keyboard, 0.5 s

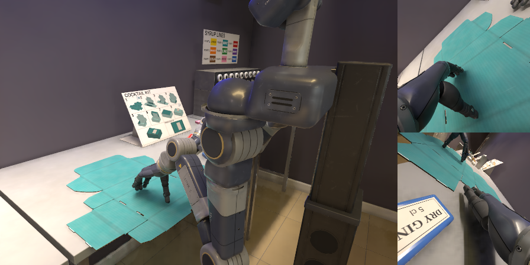R -36 524 1115, -20 95 -25, -60 -32 -73, 31, tips 55 104 74, 27 145 95, 4 154 102, -17 145 97, -40 122 85. L -131 466 750, -6 100 4, 80 7 -60, 96, tips 15 12 123, 21 -106 124, 4 -107 125, -13 -107 122, -28 -104 102. Base. Camera 1368, 1 31 95, 100 -4 0

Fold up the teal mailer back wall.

R> a1 f5 x1 L> d1 f2 s1 i2 j2
